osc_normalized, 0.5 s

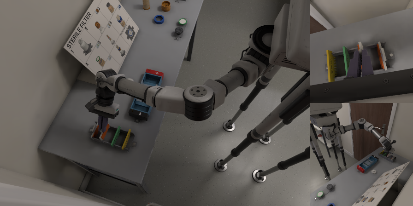R 771 401 894, 0 64 -77, 100 0 0, 5. Base. Camera 424 632 1778, 18 -41 -89, -95 -32 -4

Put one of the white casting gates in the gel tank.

[-0.108, -0.346, 0.150, -0.010, -0.007, -0.514, 0.99, 0.000, 0.000, 0.000]
